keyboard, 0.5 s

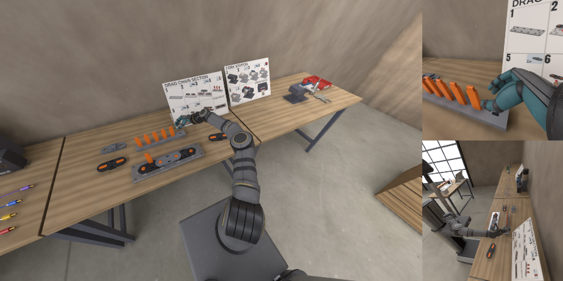R -211 605 650, -69 64 -34, -44 0 90, 25, tips 13 21 105, 18 58 105, 3 58 106. Base. Head -26 49. Camera 686, 0 75 66, 100 0 0

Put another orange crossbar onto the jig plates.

> a27 f13 s13 x5
